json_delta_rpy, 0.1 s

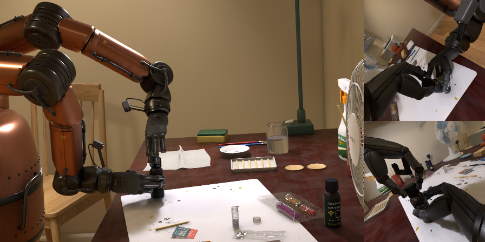R 524 -68 48, 69 68 -26, 70 -71 0, 26, tips 13 19 104, 19 58 105, 6 59 105, -8 36 46. L 523 -67 97, 0 1 -100, -4 100 1, 19, tips 14 -23 104, 19 -54 105, 4 -56 105, -8 -36 47. Camera 722 -1500 503, -8 97 -21, 99 7 -8

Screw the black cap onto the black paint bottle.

{"right": {"grip": 0.14}, "left": {"grip": 0.05, "thumb": {"thumb_x": -1.2, "thumb_y": -1.3, "thumb_z": -1.9}, "index": {"index_x": 0.0, "index_y": 1.6, "index_z": -0.6}, "middle": {"middle_x": 0.8, "middle_y": 1.5, "middle_z": -0.2}}}
